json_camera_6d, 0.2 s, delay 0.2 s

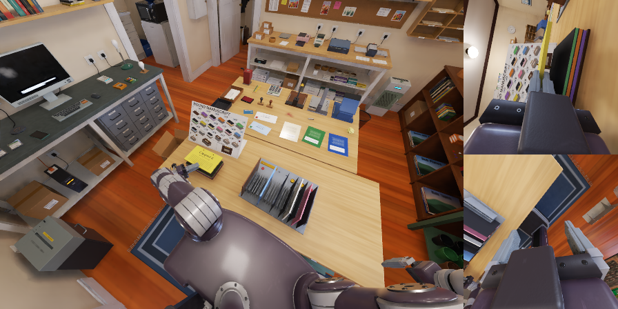R 522 389 468, 1 59 81, 39 74 -55, 94. L -220 72 986, 88 -38 30, 1 62 78, 7. Base. Head 33 54. Camera 914, 0 -59 -81
{"right": {"position": [0.522, 0.389, 0.468], "rotation": [0.919, -0.324, 0.224, 0.394, 0.740, -0.545], "gripper": 0.094}, "left": {"position": [-0.220, 0.072, 0.986], "rotation": [0.484, 0.683, -0.548, 0.005, 0.623, 0.782], "gripper": 0.007}, "base": [0.000, 0.000, 0.000], "head": [0.573, 0.937]}

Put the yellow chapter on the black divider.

{"right": {"position": [0.522, 0.389, 0.468], "rotation": [0.919, -0.323, 0.225, 0.394, 0.741, -0.544], "gripper": 0.094}, "left": {"position": [-0.219, 0.083, 1.002], "rotation": [0.490, 0.654, -0.576, -0.041, 0.677, 0.735], "gripper": 0.000}, "base": [0.000, 0.000, 0.000], "head": [0.573, 0.937]}
